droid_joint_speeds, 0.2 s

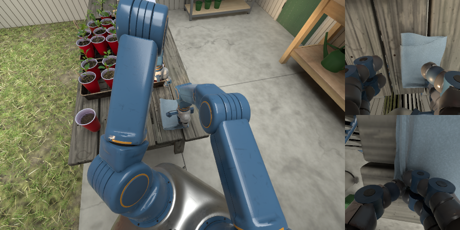R joints -43 86 -7 64 -10 52 6, 412 205 789, -9 -10 -99, 71 69 -13, 0, tips 0 -7 113, 15 10 116, -15 10 116. L joints -3 44 -42 94 15 42 95, 469 396 916, 0 0 -100, 68 -73 0, 50, tips 0 37 116, 15 -35 118, -15 -35 117. Torso joints 201. Camera 38 37 1521, 44 28 -85, 54 -84 0

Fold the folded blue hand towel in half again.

[-0.01, -0.08, -0.01, 0.20, -0.01, -0.12, 0.02, 0.97, 0.000, -0.039, 0.009, 0.000, 0.035, 0.007, 0.000, 0.034, 0.007, 0.00, 0.00, 0.00, 0.00, 0.00, 0.00, 0.00, 0.56, 0.000, 0.000, 0.000, 0.000, 0.000, 0.000, 0.000, 0.000, 0.000, 0.000]
